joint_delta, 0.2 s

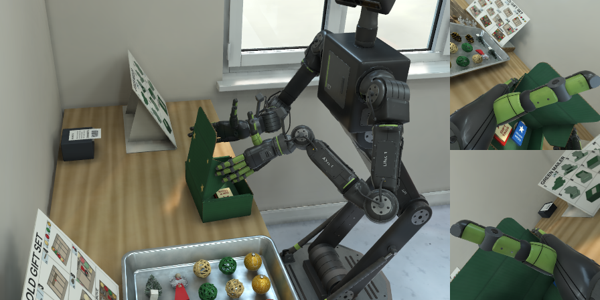R joints 27 15 -60 113 -38 -67 154, 514 36 998, 70 71 -11, 70 -71 -9, 96, tips 122 2 32, 26 141 99, 7 144 110, -17 144 97, -39 122 85. L joints 14 39 -34 136 1 -65 133, 468 112 998, 57 -76 -32, -72 -65 24, 96, tips 122 -1 32, 26 -142 99, 7 -146 109, -18 -145 97, -38 -123 85. Torso joints 441. Base. Camera 802 1416 1791, -20 -84 -51, -98 22 2

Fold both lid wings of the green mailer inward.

R492497503500494506502500t499498499i500501499m498496503r500500500l498500500 L497501499499503506501499t500501500i500500500m498506505r500500500l500500500 B500500500
